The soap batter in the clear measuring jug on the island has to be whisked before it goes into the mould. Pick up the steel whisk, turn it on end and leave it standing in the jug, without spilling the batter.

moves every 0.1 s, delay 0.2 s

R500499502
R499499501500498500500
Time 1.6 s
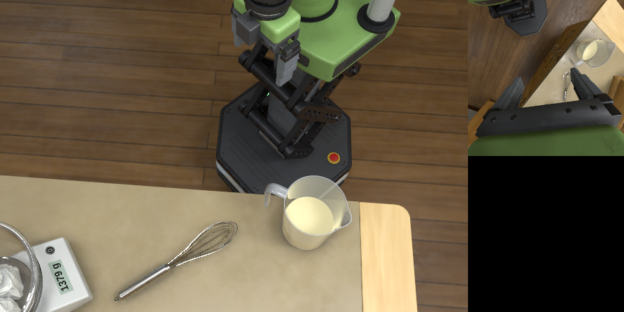C565 R509670370500600500565500424094e530618432

R498499499499496501500
R496500496498493501500
R495501494498490501500
R492502492499486502500
R491503489498483503500
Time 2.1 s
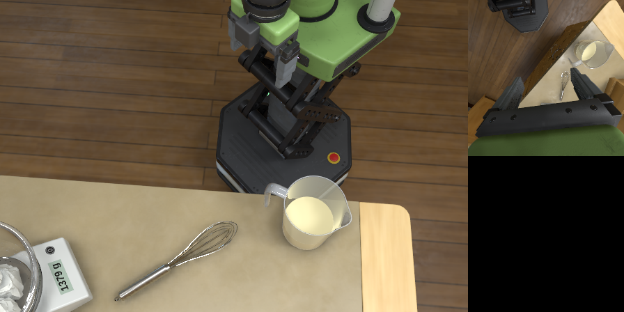C565 R508670369499600499571500429094e530618431

R491504488497482503500
R491505489498481504500
R490505489498481504500
R489506488498482504500
R489507487498482504500
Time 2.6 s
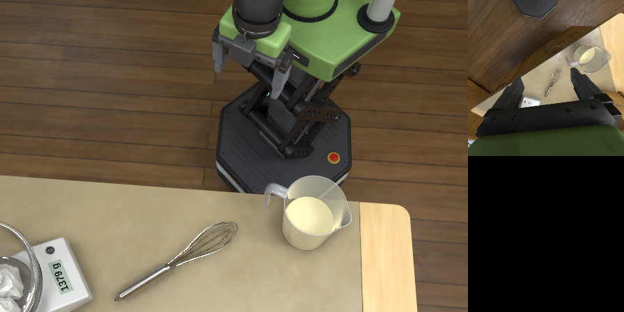C565 R503673362494600495590503456094e529620426

R491507487498481504500
R491508487498482505500
R489508488499482505500
R489508488499482505500
R488509488499482505460
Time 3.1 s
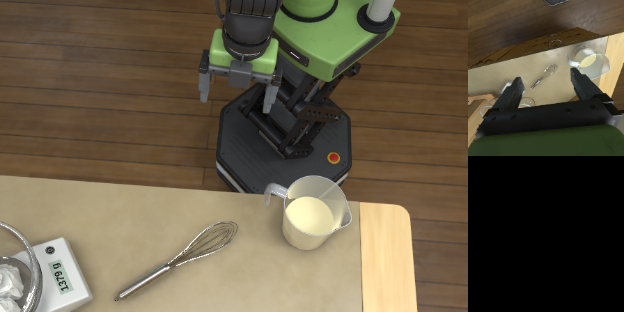C565 R497677355489599489599510488094e528624421

R490509488499482506460
R491510488499482506460
R491511487500482506500
R489512487500482506460
R488513488500482506464
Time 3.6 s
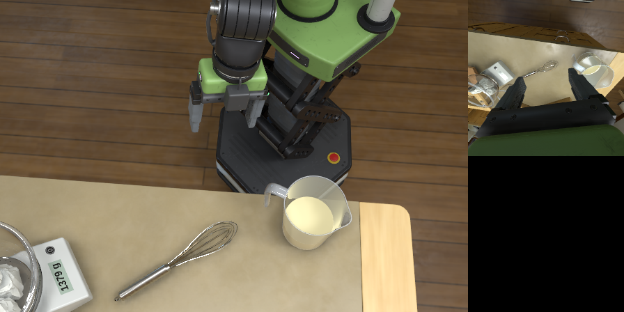C565 R492683347484597484596520522079e527628415

R489512488500482507500
R490512488500483507500
R491513488500483507500
R490514487500483507500
R489514486500483508500
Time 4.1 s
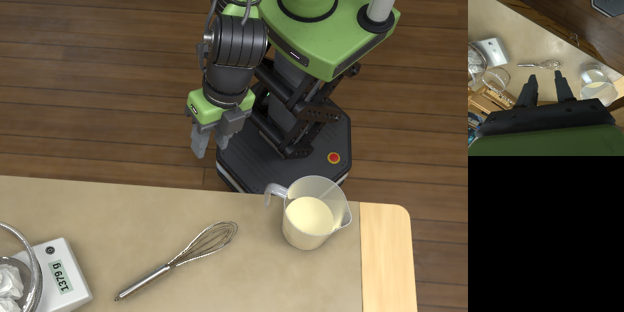C565 R486691339479595479580530552035e526634408

R488515487500482508500
R489515488501482508500
R490515488501483509500
R491515487501484509500
R491516486501484509500
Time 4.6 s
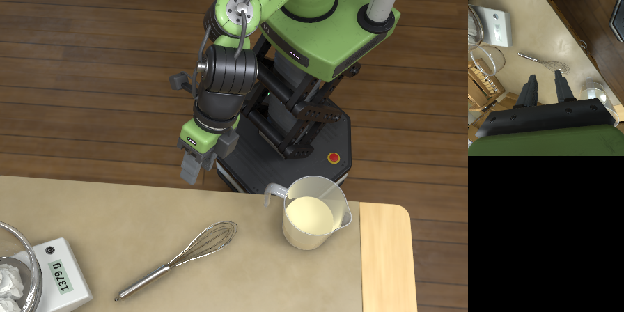C565 R480700331473592472554538575035e526640402

R490518485501484509500
R490519485502484510500
R489519485502484510500
R490519486501484510500
R489520487501484511500
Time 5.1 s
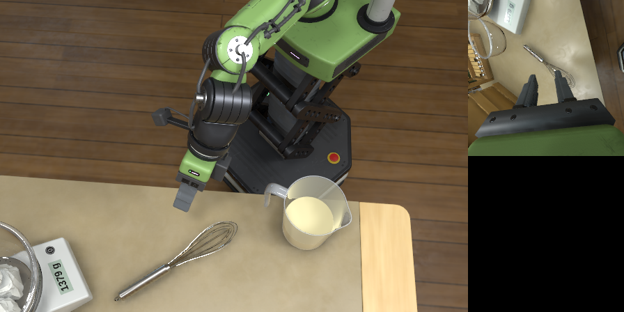C565 R474710323467588466521542588035e526650395

R490522488502485511500
R490523488502485511500
R490524488502485512500
R490524487502485512500
R490525485502486513500
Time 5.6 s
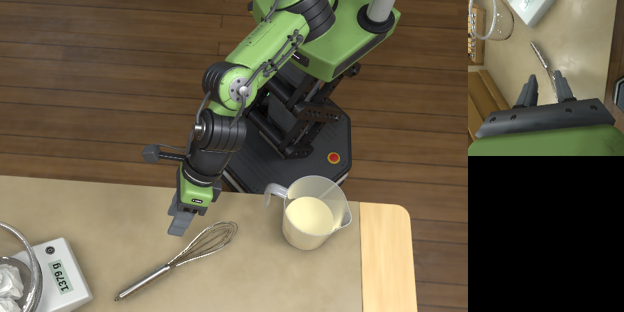C565 R469723315461583459486539591035e526661389

R488526484501487513500
R490525484501488512500
R490522486500490511500
R492518489499493509500
R494513494498497506500
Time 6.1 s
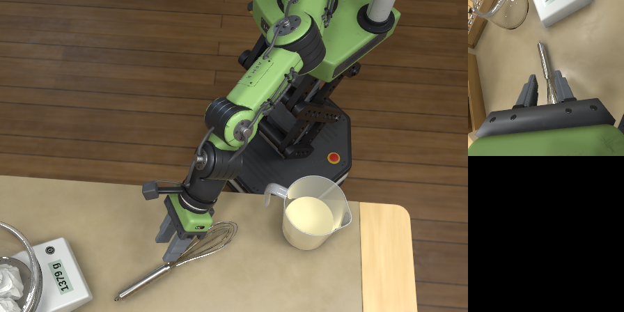C565 R463737306454575452456528585035e525676385

R497507498498499503500
R499502500
hold
R500498502500500500500
R500498502
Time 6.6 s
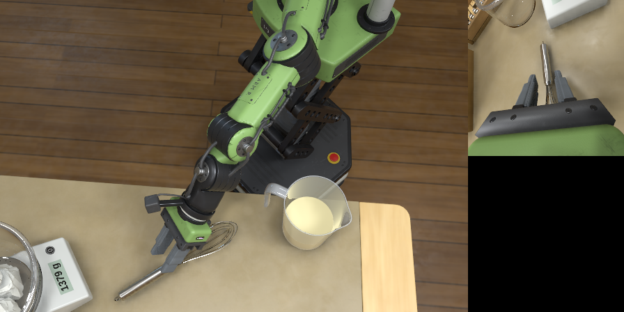C565 R461743303451570448450526583035e524684384

R500499502
R499502501
R499503500
R498503500
R499503500
R499503500
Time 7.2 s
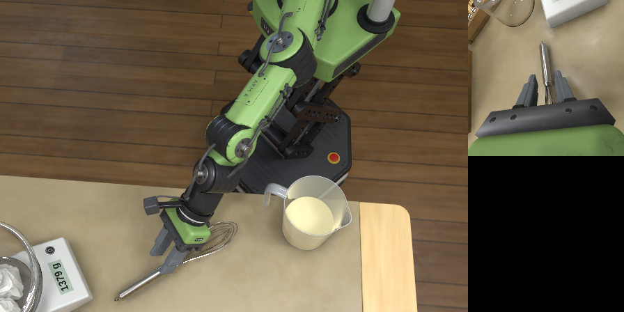C565 R460744302451570448450526583035e522686384

R499503500
R500503500
R500503501
R500503501
R500503500
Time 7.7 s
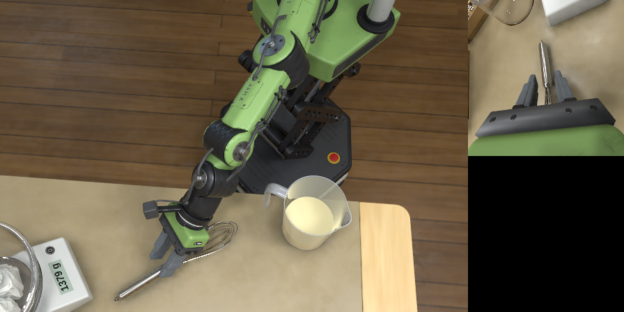C565 R460746301451570448450526583035e519688385

R499504500
R499503500
R499502500
R501503500
R501503500
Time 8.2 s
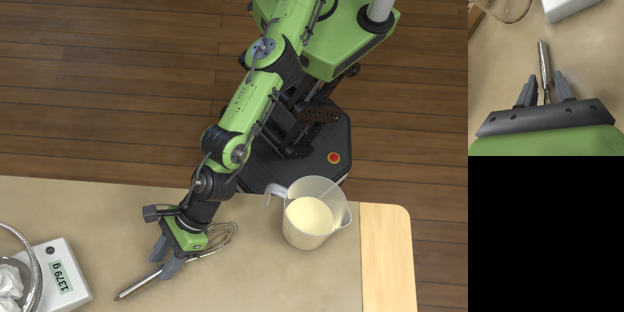C565 R459749300451570448450526583035e515693386

R500501501e488510505
Re492507504
hold
hold
hold
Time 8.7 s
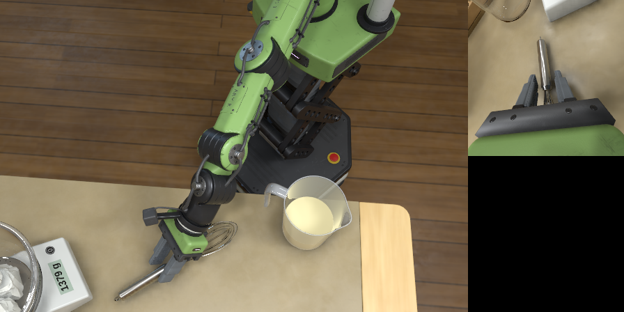C565 R459751300451570448450526583035e511696388

hold
R501498502500500500464
hold
R500498503
hold
hold
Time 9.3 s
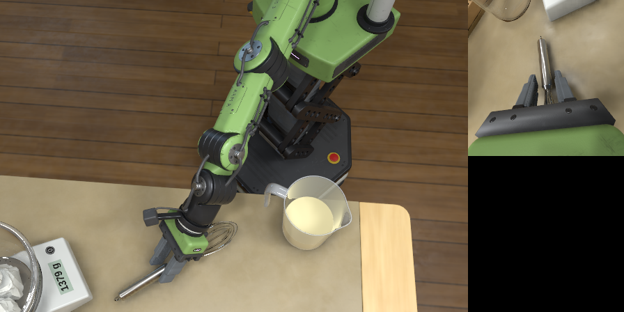C565 R459751299451570449450526583034e511696388

hold
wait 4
R501497503e505496498
R500495504e510491496
R500493506500502500500
R500493508500504500500
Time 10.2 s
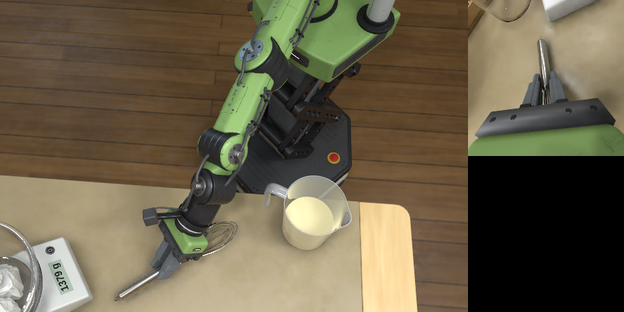C565 R459751300451570448450526583019e512696388

R500492510500505500500
R498493514500506500500
R497494516500508500500
R497494518500509500500
R497495518500509500500
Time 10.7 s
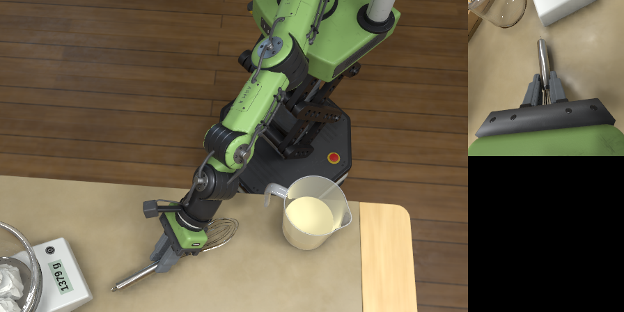C565 R458748303448570452456526586019e520689385

R498496517500509500500
R498497517500509501500
R498497518500509501500
R499498518500509500500
R499498518500509500500
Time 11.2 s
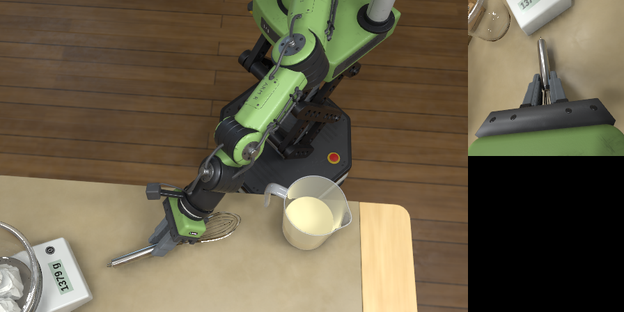C565 R457746311440570461471526592019e529685383

R500498517500509500500
R501499517500509500500
R502499518500509500500
R502499519500509500500
R503499518500509500500
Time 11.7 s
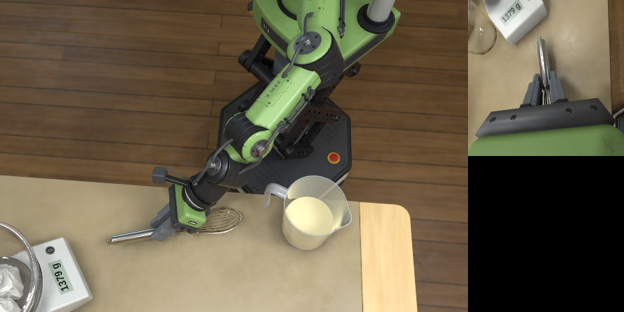C565 R457746320435570471486526595019e535683382

R503500518501509500500
R503501518500509500500
R503501517500509500500
R503501515500508500500
R503502514500507500500
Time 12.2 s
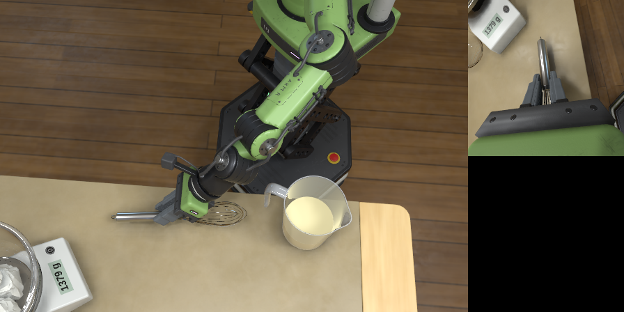C565 R458747329431570483502526596019e540682382

R503502512500506500500
R502503509500505500500
R502503506500503500500
R501502505
R500500503500501500500
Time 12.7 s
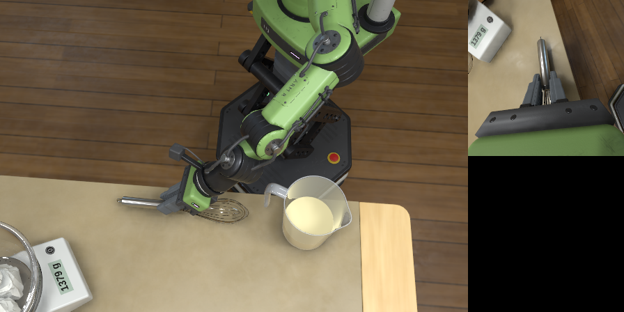C565 R459749335429570491514526595019e543682382

R500499502
hold
hold
hold
hold
